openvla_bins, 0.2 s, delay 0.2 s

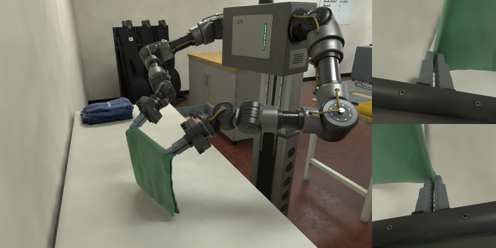R -205 13 1027, -58 72 -39, -44 -68 -59, 4. L -48 90 822, -83 55 -1, 44 68 59, 5. Base. Camera 1446, -2 -93 -36

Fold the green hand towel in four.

128 128 128 128 128 128 0 128 128 128 128 128 128 16 128 128 128
